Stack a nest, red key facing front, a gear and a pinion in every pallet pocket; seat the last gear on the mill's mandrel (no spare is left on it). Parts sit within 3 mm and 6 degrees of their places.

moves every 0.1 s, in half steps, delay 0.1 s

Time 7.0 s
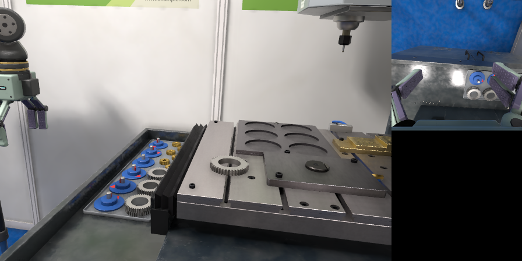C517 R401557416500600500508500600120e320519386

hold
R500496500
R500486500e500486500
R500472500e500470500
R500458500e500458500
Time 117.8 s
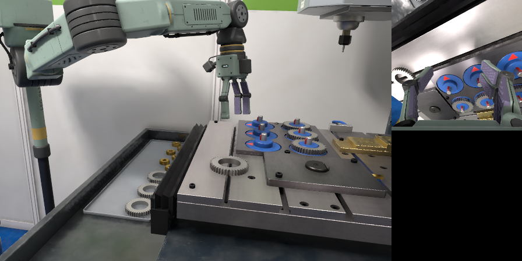C517 R523545448509599487550507586089e453494393

R401524560504466509500
R403532561504466511500
R409538559504466509500
R414548559504466509500
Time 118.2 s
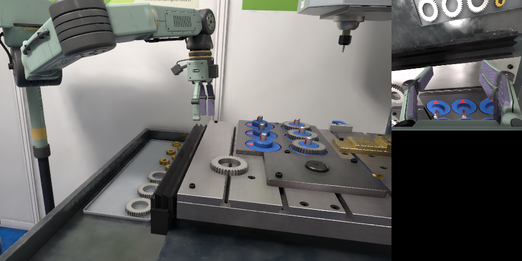C517 R502551460507599491526507596089e451497389

R417558558504466509500
R427570556505464507500
R436580555507464506500
R445588551505464507500
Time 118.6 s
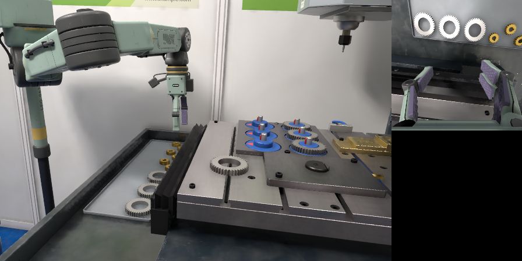C517 R488563470505600494504506600089e453502390

R450594547505466507500
R456596543506466504500
R461600539506466504500
R469602531506472504500e519564516
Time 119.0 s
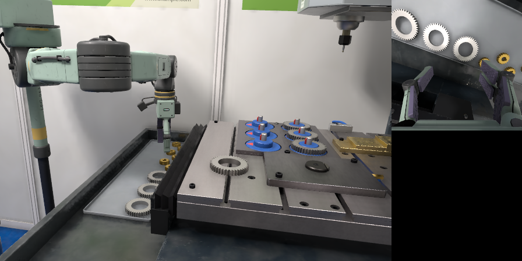C517 R478583480502600498478503598089e459512393

R477598524505478502500
R485580512503486501500
R493554505
R499528503502498499500
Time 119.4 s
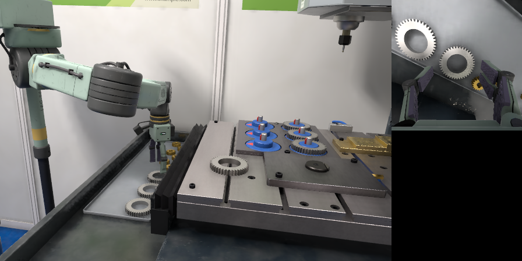C517 R474602484500600500465500594089e462524396

R500510500
hold
hold
R500514500
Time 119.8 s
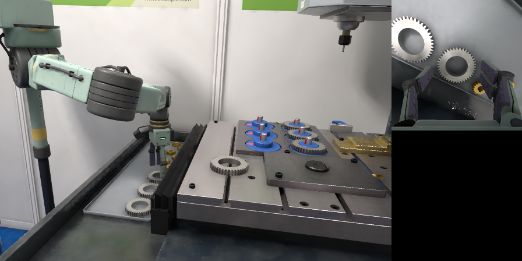C517 R474605484500600500464500593089e462526396

R500530500
R500532500e500524504
R501520497
R499512498
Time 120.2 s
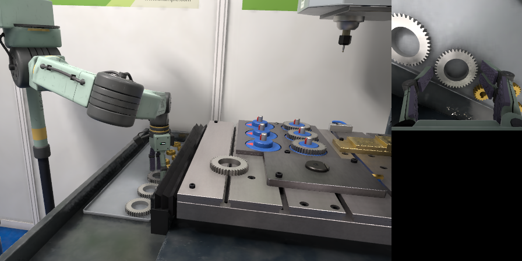C517 R474610484500600501464499593089e462529396

R500508500
hold
hold
R500498500500500500480
hold
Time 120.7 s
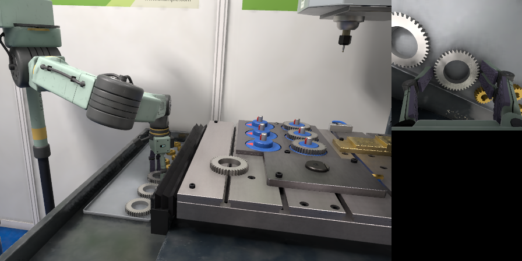C517 R474611484500600501464499593089e462530396

R500500500
hold
hold
hold
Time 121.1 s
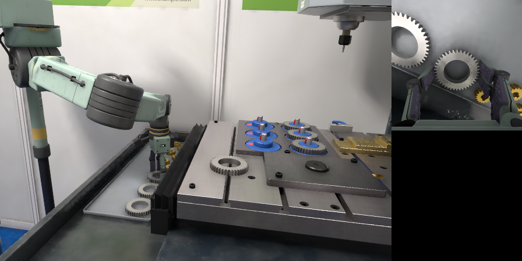C517 R474611484500600501464500593081e462530396

hold
hold
R500478500
R500452500
R502424499500502500500
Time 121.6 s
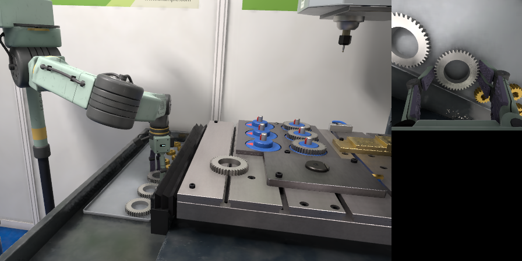C517 R474608484500600501464499593081e462527396

R504404499500504500500
R508394499500508500500
R514394497500510500500e494454496
R520394497498510501500
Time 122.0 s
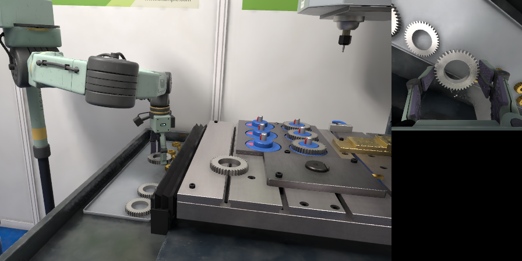C517 R475591484500600501467499594081e461518395

R528396495500510500500
R538400494500512500500
R548406492500512500500
R563414491500510500500
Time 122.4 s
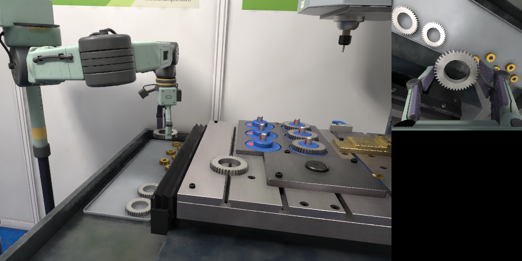C517 R480569483500600501475499597081e460508394

R575426488500510500500
R589440485500512500500
R597454484499512498500
R601468484499510498500
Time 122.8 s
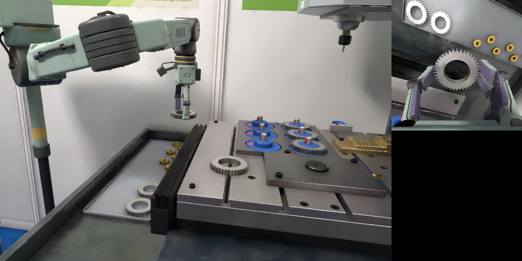C517 R496553480499600501483499598081e461501397

R604476481499510498500
R607484482499512498500
R607490482499512496500
R609494482499510496500
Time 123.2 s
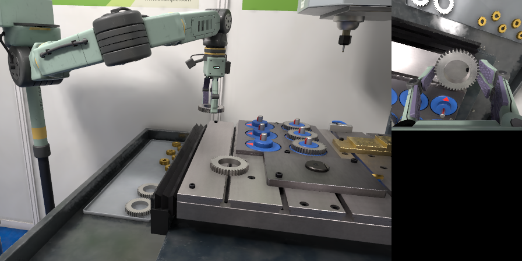C517 R518547477499600501491499600081e466500404

R607498482499510496500
R604502481499510498500
R597502484501508497500
R577502487
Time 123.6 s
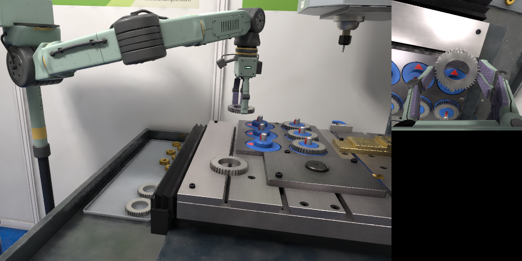C517 R543546473499600501499499600081e474501418

R554502490499502496500
R528502494
hold
hold
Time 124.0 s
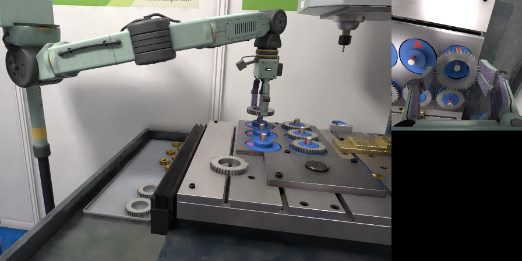C517 R552547471500600501500499600081e477501423

hold
R501514502
R501530502
R501536502
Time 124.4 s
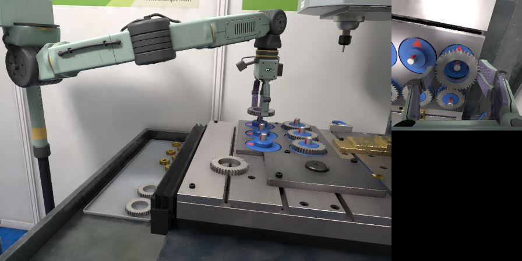C517 R553548472501600501500499600081e477501423

R500530500
R500526500
R500522500
R500514500
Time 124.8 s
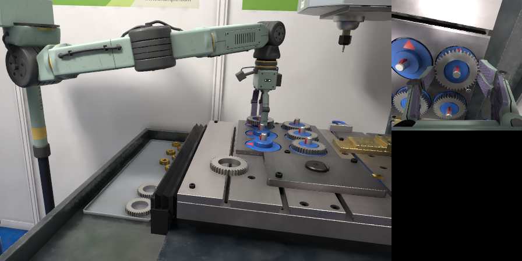C517 R553555472501600501500499600081e477505422

hold
hold
R499502498500500500510
R499502498500500500508
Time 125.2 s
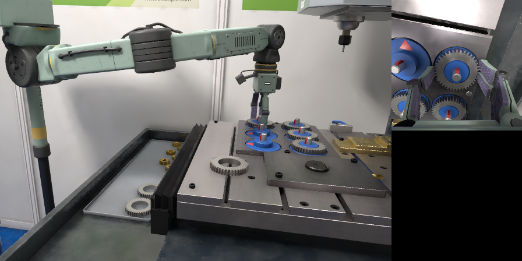C517 R553557472501600501500499600081e477506422

hold
hold
hold
hold
R496478500
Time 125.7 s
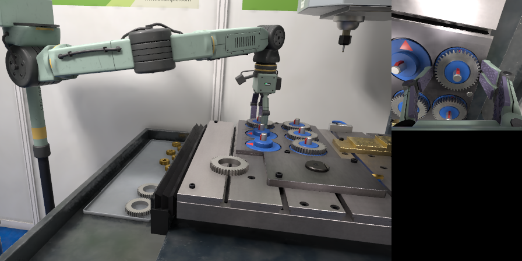C517 R553557472501600501500499600089e477506422

R483458496
R450458481500496500500
R418476465500492500500
R400490457500488500500
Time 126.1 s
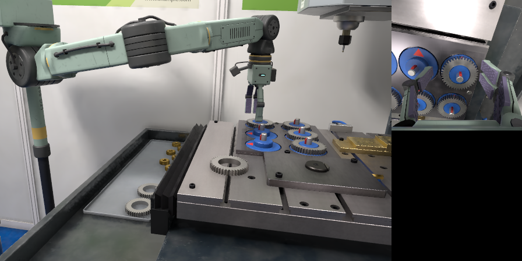C517 R546550469501600501498499600089e474503418

R391498456501486502500
R392504458499484503500
R393508456499482503500
R394510458501482502500
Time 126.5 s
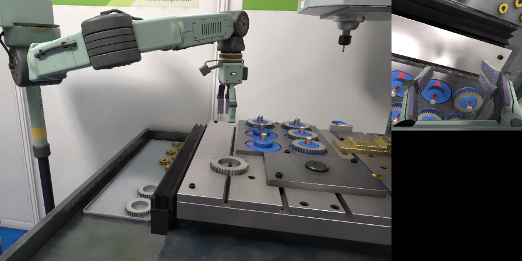C517 R520550458502600500486500599089e457502394

R394514458501484504500
R392520458500484504500
R396522459499482503500
R394530459499482503500
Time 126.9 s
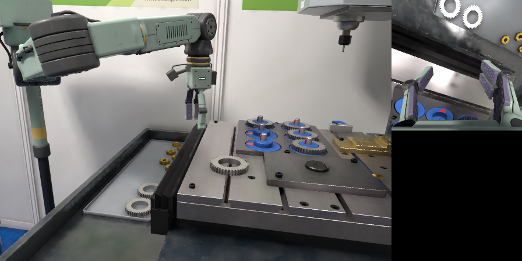C517 R501553451502600500476500597089e445504383

R399538460501482504500
R406552463501484504500
R411568464499484503500
R424582469499482503500
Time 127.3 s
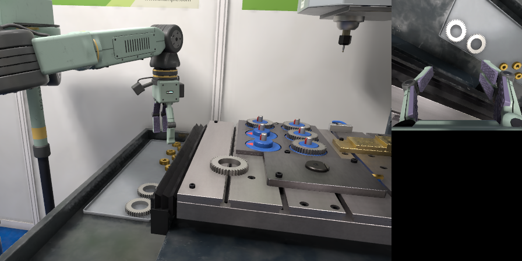C517 R480562442501600500464500593089e427510372

R439592474501482502500e432562479
R455600483501484502500
R467606487498484501500
R477608492498484501500
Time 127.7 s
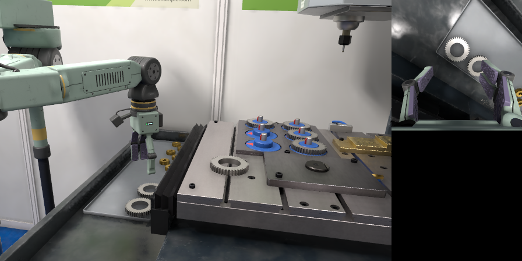C517 R468583437500600500452500588089e412523367

R485604495500488500500e479552502
R492582497500494500500
R497556499500496500500
R500530500
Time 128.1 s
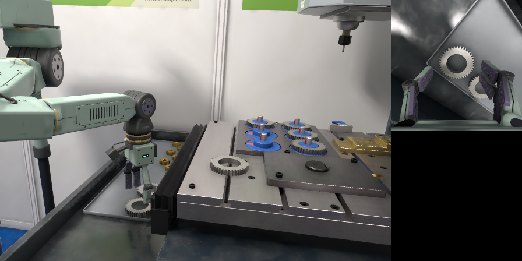C517 R466604436500600500446500584089e407533367

hold
hold
hold
R500516500
R500530500
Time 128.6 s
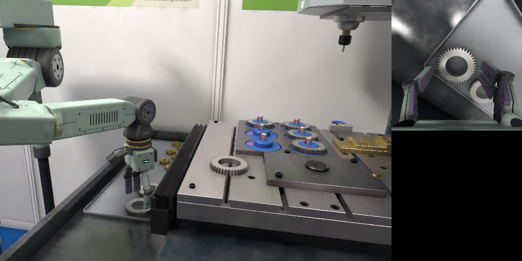C517 R465605436500600500445500584089e407534367

R500526500
R500512500
R500504500
hold
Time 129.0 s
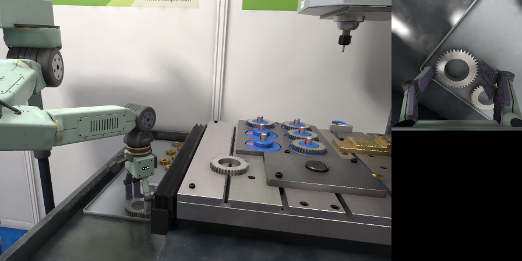C517 R465610436500600500445500584089e408536368

hold
R500500500500500500480
hold
hold
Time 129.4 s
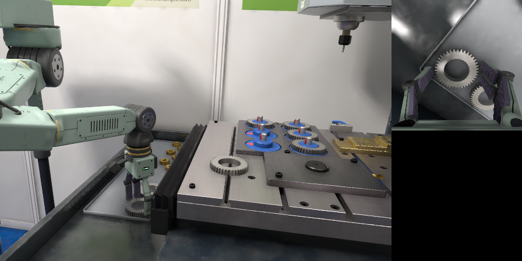C517 R466610436500600500445500584088e408536368

hold
hold
hold
hold
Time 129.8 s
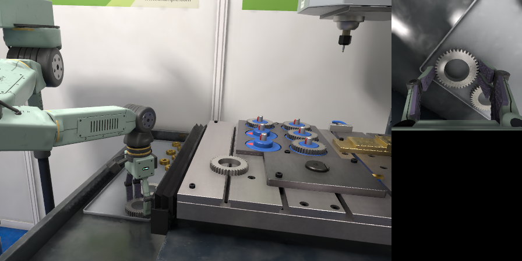C517 R466610436500600500445500584081e408536368

hold
R500478500e497496499
R500452500500502500500e497486497
R502424499500506500500e500470496
R504402499500510500500
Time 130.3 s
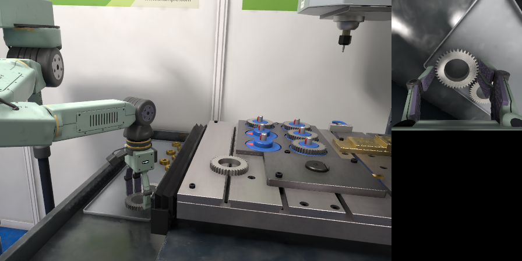C517 R466603436500600500446500584081e407535368

R508394499500516500500
R514392499500522500500
R521396498500524500500
R528396495500524500500
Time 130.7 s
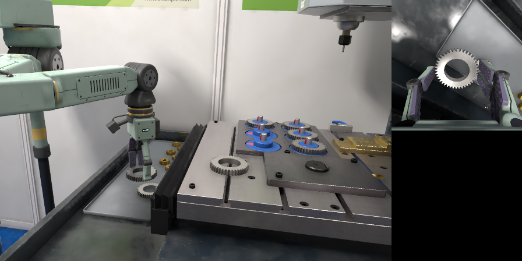C517 R468581436501600500458500591081e409524367

R540398493500524500500e533450509
R551406493500524500500
R565414492500526500500
R576428490500526500500
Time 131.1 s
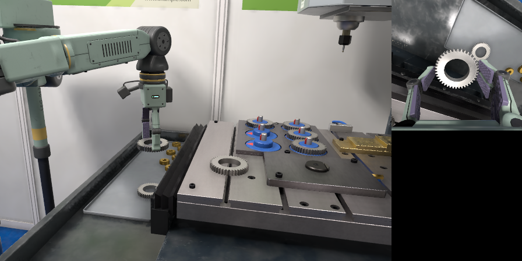C517 R477560435500600500474500597081e415513368

R588442489500526500500
R596456488499524498500
R604468486499524498500
R606476485499524498500
